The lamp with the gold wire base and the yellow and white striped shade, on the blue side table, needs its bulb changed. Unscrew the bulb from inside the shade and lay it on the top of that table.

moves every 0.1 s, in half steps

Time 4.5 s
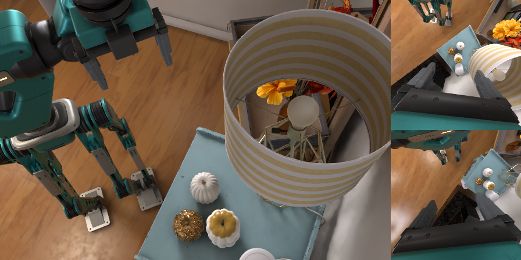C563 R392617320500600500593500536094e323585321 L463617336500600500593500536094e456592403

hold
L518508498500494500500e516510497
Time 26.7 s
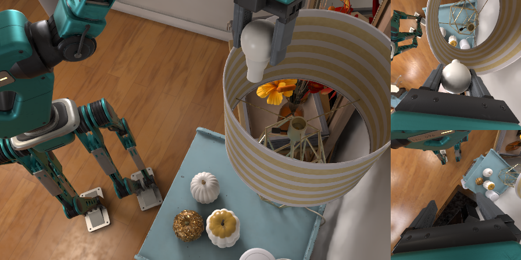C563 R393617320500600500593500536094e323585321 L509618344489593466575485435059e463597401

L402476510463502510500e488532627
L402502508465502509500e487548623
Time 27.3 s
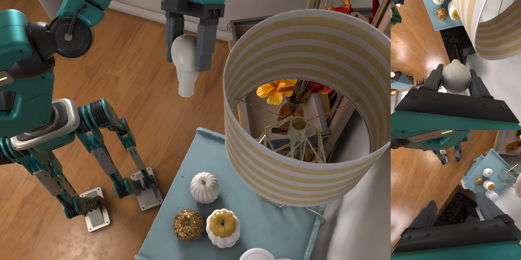C563 R392617320500600500593500536094e323585321 L481630345484574435575466443059e458616439

L464598495481506496500
L477600497482506492500
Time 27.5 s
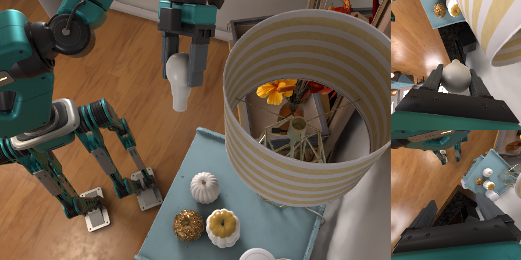C563 R393617320500600500593500536094e323585321 L478642344484570430572460444059e456624445

L485602499485504487500
L490602500487504484500
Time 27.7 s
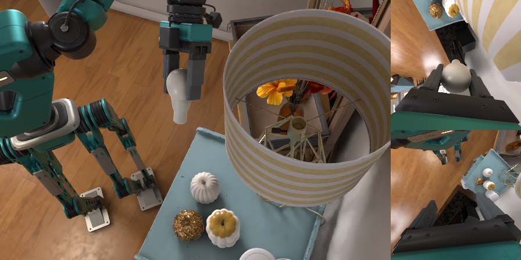C563 R393617320500600500593500536094e323585321 L476653344487566426569453445059e454629450

L496604499488504484500
L502604502490504482500
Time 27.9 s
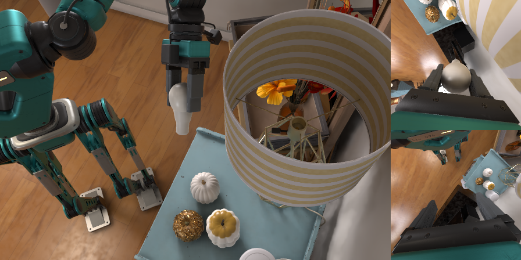C563 R392617320500600500593500536094e323585321 L476665344490563423565446447059e451633453

L507606505491504477500e487528515
L511604506492504473500e492524510
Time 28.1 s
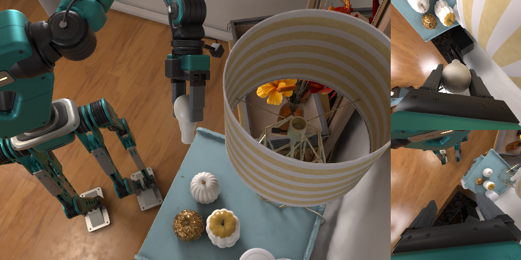C563 R393617320500600500593500536094e323585321 L477677344494561421558438448059e450637454

L516604507494504471500
L521604510496502470500
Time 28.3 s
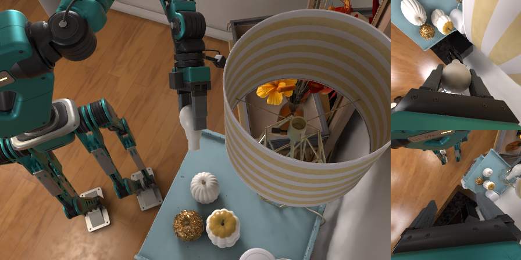C563 R392617320500600500593500536094e323585321 L479689345500559420550430448059e450639455

L523602512497502468500
L524602515501502465500
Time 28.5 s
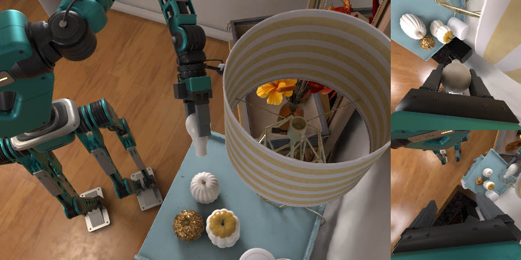C563 R392617320500600500593500536094e323585321 L481700346507558419540424449059e451641455

L527600521503502465500
L529594522505502464500
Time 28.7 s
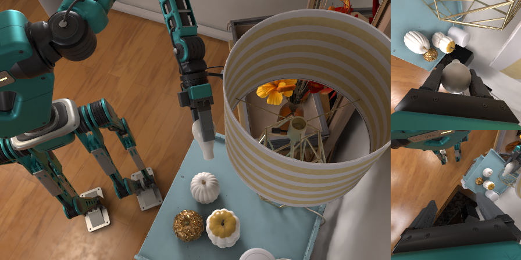C563 R392617320500600500593500536094e323585321 L484711349514558420528420447059e454642453

L530588524507500464500
L526580527509500465500
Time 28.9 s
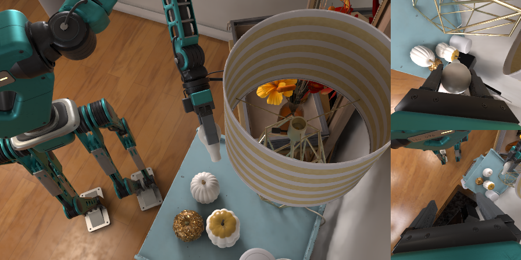C563 R393617320500600500593500536094e323585321 L487721351522558421517418445059e460640449

L524572528511500465500
L522564528511500465500
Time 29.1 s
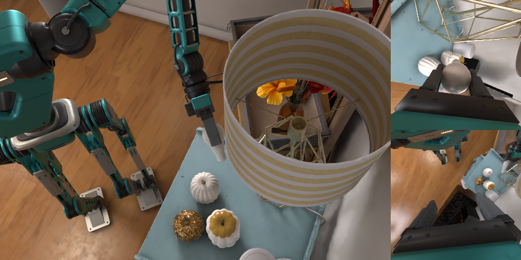C563 R393617320500600500593500536094e323585321 L490728354529558424505419441059e467638442

L519558525513500467500
L517550521518500468500
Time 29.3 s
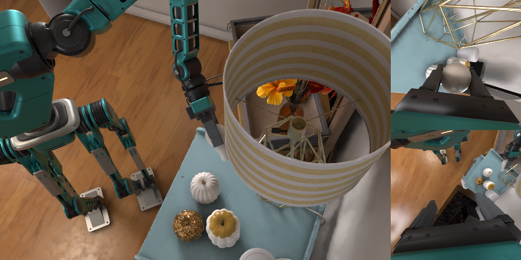C563 R393617320500600500593500536094e323585321 L492735357536558427495423437059e472640437

L512546518520498467500
L507540513518498468500
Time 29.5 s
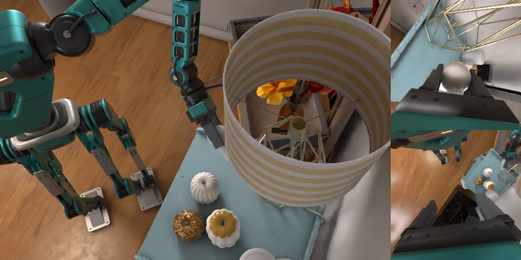C563 R392617320500600500593500536094e323585321 L493740359544558431486429431059e476642433

L506536509520500467500
L504532507520500469500
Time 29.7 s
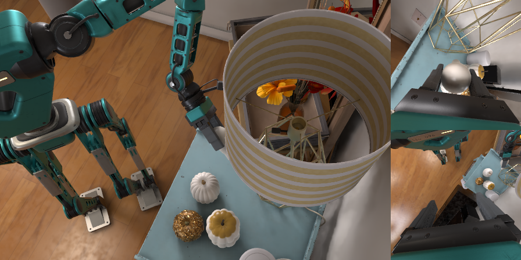C563 R393617320500600500593500536094e323585321 L493744360551557436478437426059e479646428

L501530504520500471500
L498528502522500471500
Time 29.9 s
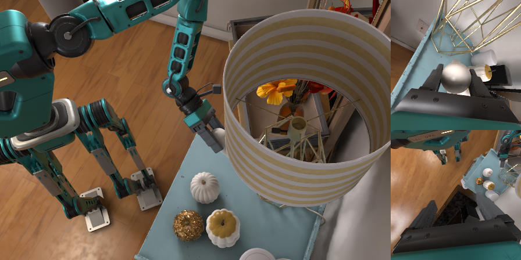C563 R392617320500600500593500536094e323585321 L493747360558556441471446421059e482651424

L498528500522498471500
L496528499522498471500
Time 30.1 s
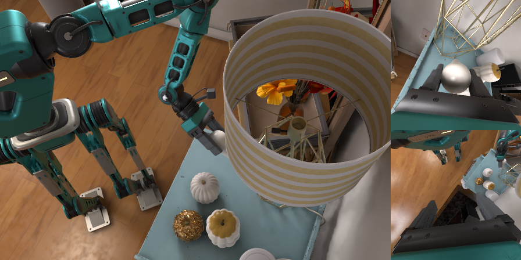C563 R393617320500600500593500536094e323585321 L493750360564554446466457416059e484656419

L496526499522498471500
L496526499522498471500
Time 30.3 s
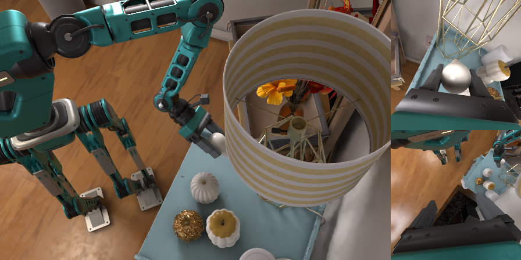C563 R393617320500600500593500536094e323585321 L493753360570551451462469413059e486662413

L493530497525498472500
L493534495525498474500
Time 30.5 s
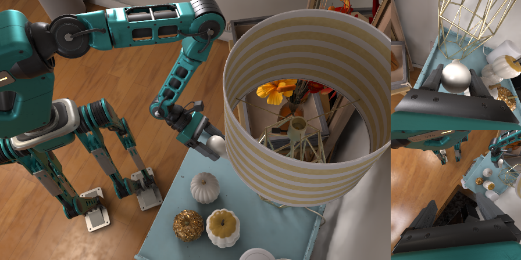C563 R393617320500600500593500536094e323585321 L492757360576548457460482410059e487668407

L493536495523498475500
L495540497518498480500
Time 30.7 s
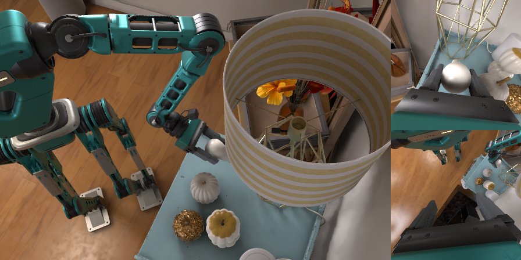C563 R393617320500600500593500536094e323585321 L491761359581545461460493409059e486675401

L495544497513498485500
L495532497509498492500
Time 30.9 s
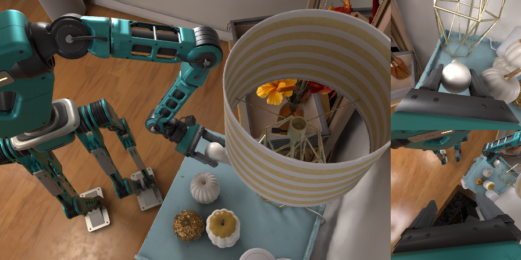C563 R393617320500600500593500536094e323585321 L491766359583542464460499408059e485681396

L498514498
L500502500500500500500
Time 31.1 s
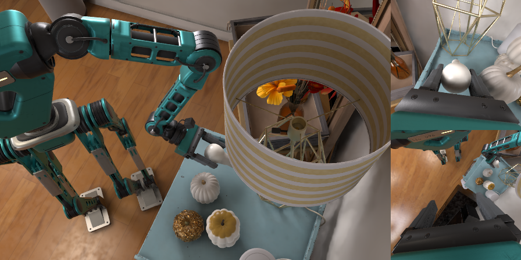C563 R392617320500600500593500536094e323585321 L490766359583542464461500408059e484683395

hold
hold
L500510500
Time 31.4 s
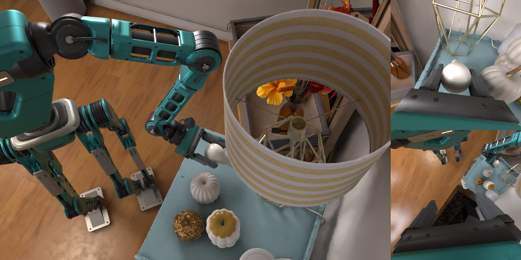C563 R393617320500600500593500536094e323585321 L490766359583542464461500408059e484683395

L500528500
L500538500
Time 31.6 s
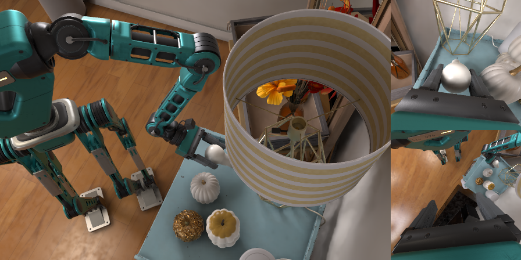C563 R392617320500600500593500536094e323585321 L491769359583542464461500408059e483685394

L498538500
L498532500
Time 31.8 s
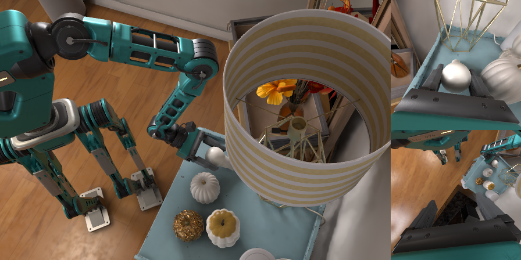C563 R393617320500600500593500536094e323585321 L491774359583542464461500408059e482688392

L498524502
L498518500
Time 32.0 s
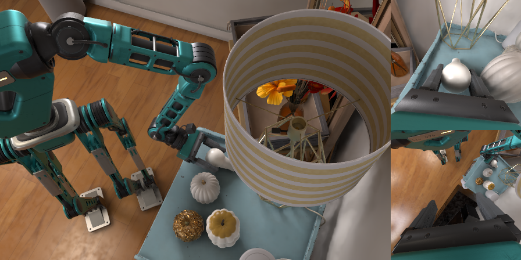C563 R392617320500600500593500536094e323585321 L490776359584542464461500408059e481690391

L500514500
L500510500
